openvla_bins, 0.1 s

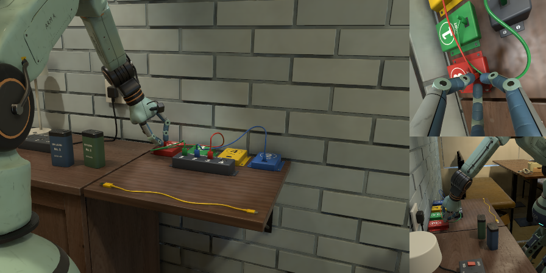R -141 11 1132, 44 80 42, -82 54 -16, 11, tips 0 -14 147, 12 6 146, -12 6 147. Base. Camera 1159, 1 -97 -26

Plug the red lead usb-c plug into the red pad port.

128 128 127 128 128 128 20 128 129 128 128 128 128 128 128 128 128 128 128
